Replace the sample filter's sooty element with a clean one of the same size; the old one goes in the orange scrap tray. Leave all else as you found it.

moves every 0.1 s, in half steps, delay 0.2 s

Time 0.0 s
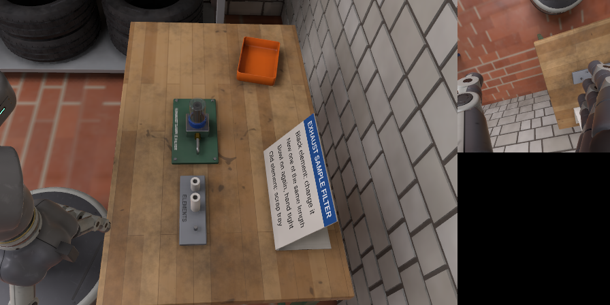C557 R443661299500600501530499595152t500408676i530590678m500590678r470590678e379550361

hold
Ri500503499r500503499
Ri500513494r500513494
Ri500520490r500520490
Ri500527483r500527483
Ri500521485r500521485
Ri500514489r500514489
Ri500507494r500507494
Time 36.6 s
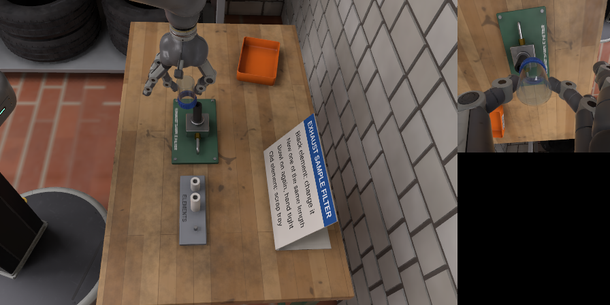C557 R482693427500600500401500513038t500468675i530597676m500529678r470597676e419572370

R435588497
R462598499
R483578500
R496548501
R500522500
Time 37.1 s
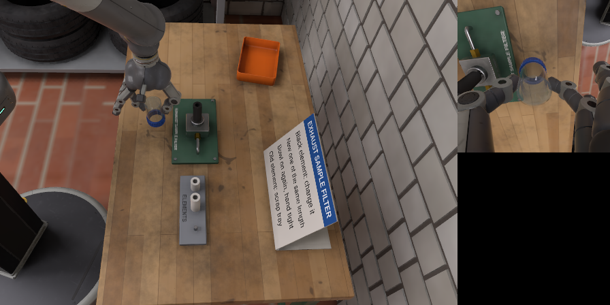C557 R461715426500600500401500513038t500468675i530597676m500529678r470597676e421573373

hold
hold
hold
hold
hold
R500508500
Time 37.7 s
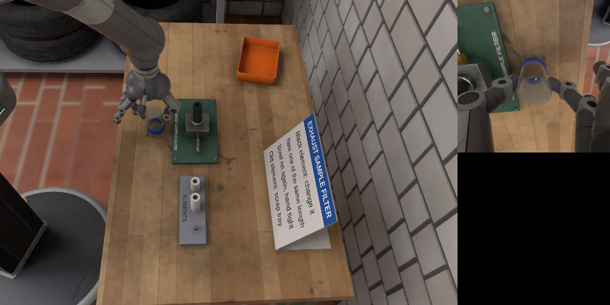C557 R461722426499600500401499513038t500468675i530597676m500529678r470597676e424577375

R500516500
R500516500
R500512500
R499508499
hold
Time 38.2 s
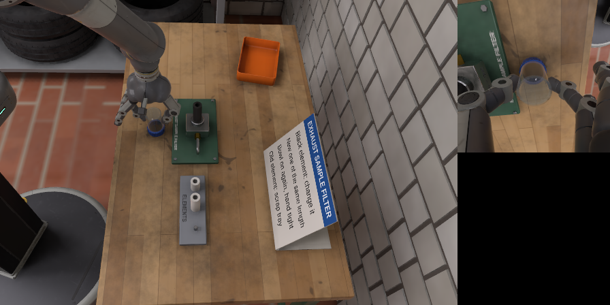C557 R461725426499600500401499513038t500468675i530597676m500529678r470597676e425578376

hold
R499502499500502500500t500514496m500477493
R499502499500504500500t500501500m500499500
Rt500498500m500501500
Rt500498500m500502500
Rt500497500m500503500
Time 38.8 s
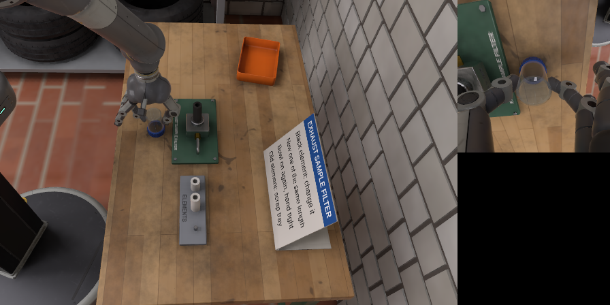C557 R461726426499600500401499514040t500467675i530597676m500530678r470597676e426579376

Rt500493500i500508496m500509500r500508496
Rt500485500i500516491m500514500r500516491
Rt500498500i500520487m500502500r500520487
R500482500500502500500t500495500i500517488m500504500r500517488
R500456500500504500500
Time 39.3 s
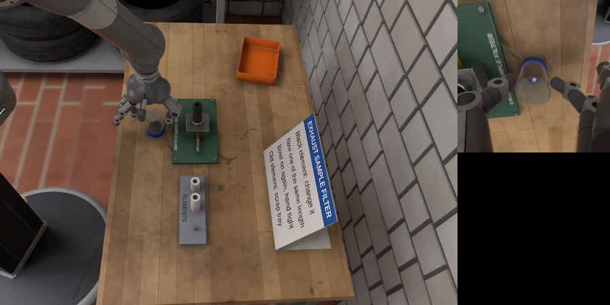C557 R461726426499600500401499514057t500459676i530604672m500539678r470605672e426579376

R500426497500506500500i500507494r500507494
R501400499500510500500i500504496r500504496
R520400500506526494500i500503497r500503497
R544416501513548487500i500505496
R565442503521562482500i500503497
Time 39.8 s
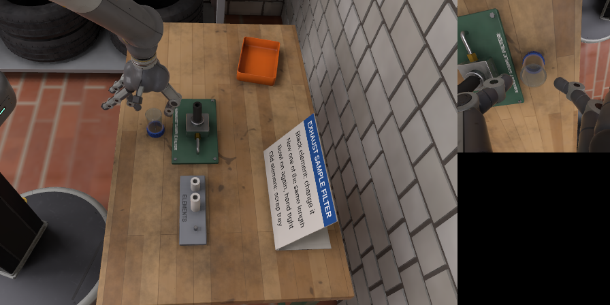C557 R461711426500600500402500519065t500454676i530621660m500543678r470622659e417570373

R578464501527570479500i500503497
R586488501530570481500
R591504502531562483500
R576518503524542487500
R551522500513520493500
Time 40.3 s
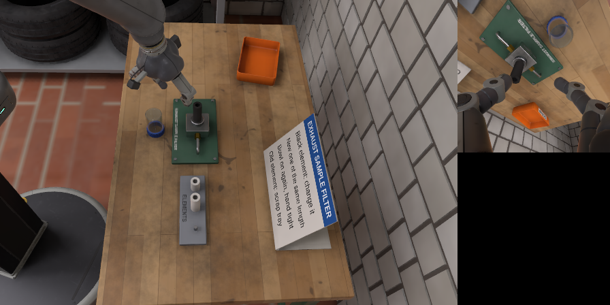C557 R479696426520597514429504570065t500454676i530624657m500543678r470624657e408563371

R525516500
R508506500
hold
hold
R499522501t500502500m500498500
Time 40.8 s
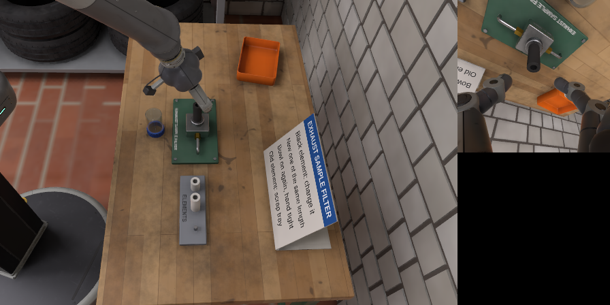C557 R491700427529594520445499584065t500454676i530624657m500543678r470624657e413567372

R499546501t500510500m500490500
R497552503t500512500m500488500
R497542500t500512500m500488500
R497522500t500512500m500488500
R497508500t500512500m500488500
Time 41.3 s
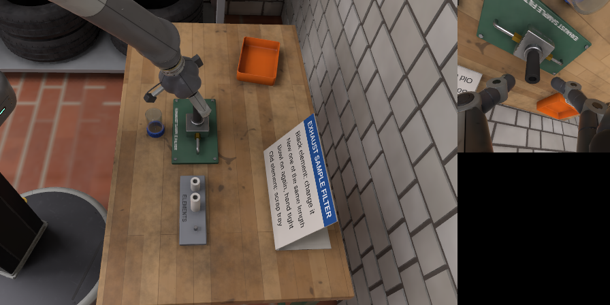C557 R491708427529594520445499583051t500461676i530624657m500535678r470624657e417570375

Rt500512500m500488500
Rt500512500m500489500
Rt500499500m500494500
R500496503t500503499m500496498
R500484503t500507497i500496504m500489495r500496504
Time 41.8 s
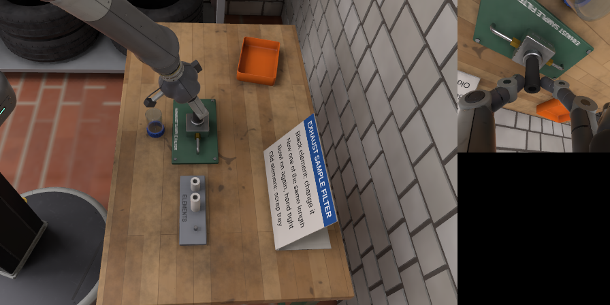C557 R491711427529594520445499583020t500475676i530624657m500519679r470624657e418571376

R501466499t500513495i500493506m500485493r500493506
R501444499t500514495i500493506m500484493r500493506
R504430504i500492506m500483493r500492506
R518440524503500500500i500492506r500492506
R534462545i500492506r500492506
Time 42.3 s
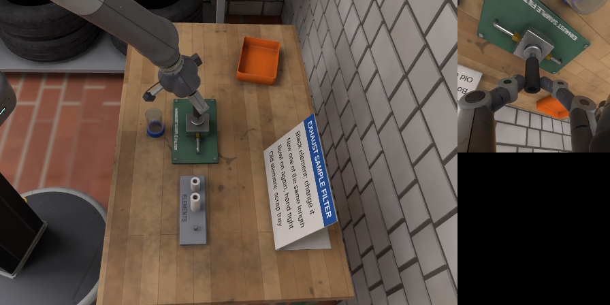C557 R491704427529594520445499583018t500476676i530619662m500518678r470618662e415568373

R551496573504500501500i500492505r500492505
R563520596507498499500i500492505r500493505
R567528603507498499500
R570526603507500499500i500493504r500496502
R568526602508500497500r500502499
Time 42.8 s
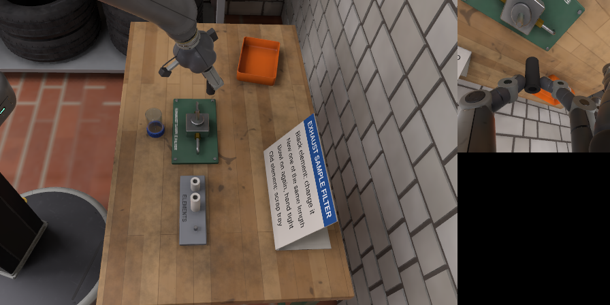C557 R501697443529593524444496583018t500476676i530607671m500518678r470607671e420573377

R568526602508498497500r500502498
R565528602508498497500i500497501r500499500
R563530602508500497500
R560528593507500496500i500497501r500495503
R556526583507498496500i500496501r500495503
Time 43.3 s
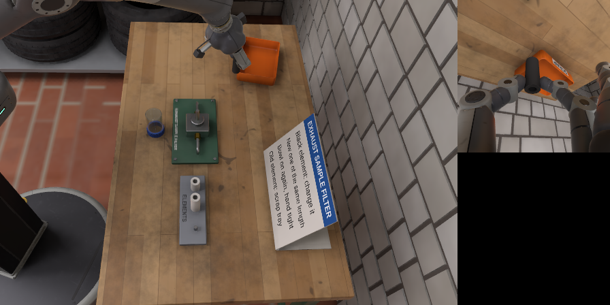C557 R520704471528591530444490582018t500476676i530599675m500518678r470605672e435595392

R547524569
R536522552504500496500
R521516532
hold
R501500501
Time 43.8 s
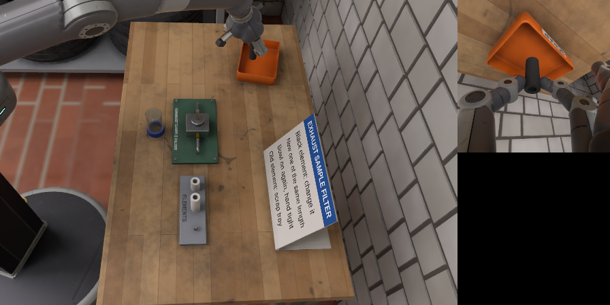C557 R534712493529589534443487581018t500476676i530594676m500518678r470599675e440621409

hold
R500500500501500499500
hold
hold
R500518500
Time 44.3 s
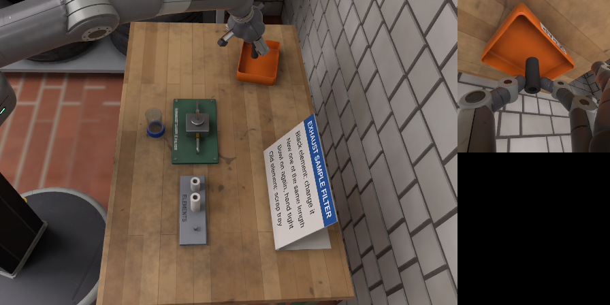C557 R535713494530589535443487581018t500476676i530594676m500518678r470599675e440623410

R501538501
R503552500
R501550499
R501536499
R501520499
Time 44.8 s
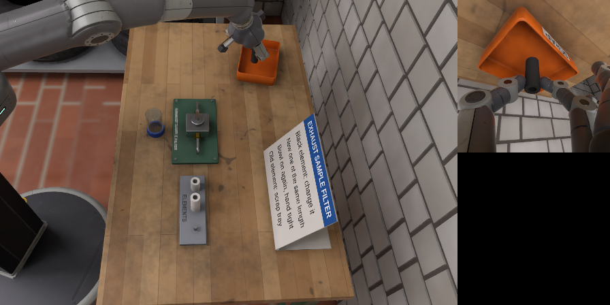C557 R535720494530589535443487581018t500476676i530594676m500518678r470599675e441628411

R500510500
hold
hold
hold
R500498497501502501500t500506498m500491497
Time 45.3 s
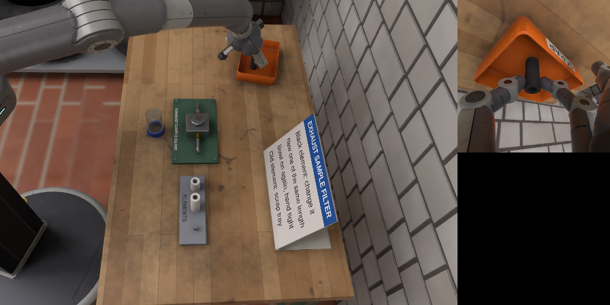C557 R535725494530588535443487581018t500476676i530594676m500518678r470599675e441632412

Rt500500499m500499500
Rt500498500m500501500
R500500500t500497500m500502500
Rt500497500m500503499
Rt500492500i500509496m500510499r500507496
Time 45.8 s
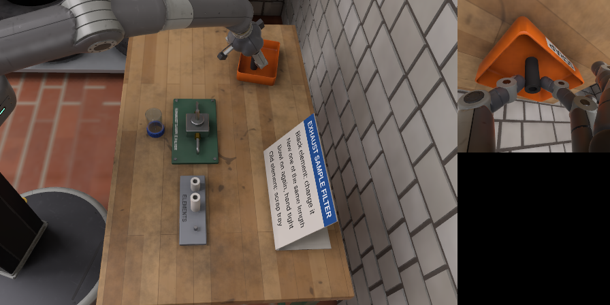C557 R535725494530588536444486581022t500474676i530594676m500519678r470599675e441631411

Rt500488500i500519490m500515500r500514491
R499498499t500499500i500517490m500504500r500515491
R493480493t500495500i500516489m500507500r500514490
R486456480t500489500i500512491m500513500r500512490
R477434455499500501500r500509492
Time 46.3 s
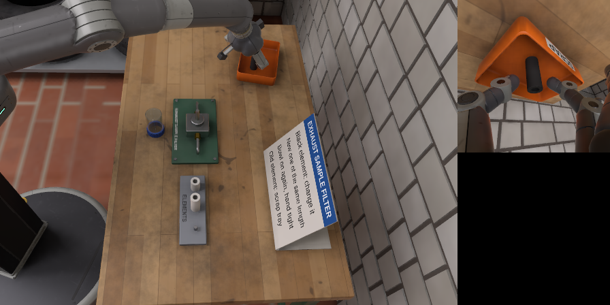C557 R535725494530588536444486581040t500466676i530611667m500530678r470613667e441631411

R469428429496498504500i500506496r500506495
R468440407490496507500i500504497
R473460391487496510500r500502499
R473476386487496510500
R471482384487496510500i500503497
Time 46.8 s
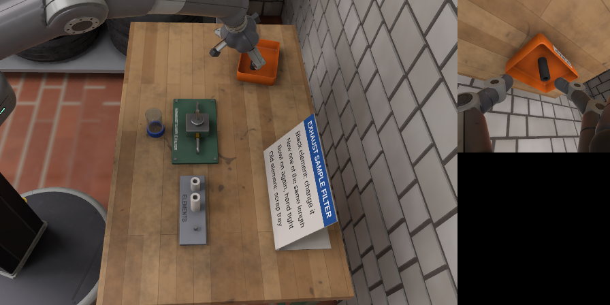C557 R528709476528591532443489581065t500455676i530624658m500543678r470624657e440608398

R468484381486496511500
R467488380486494511500
R464496383487494513500
R461500386487496513500
R461502386486496511500
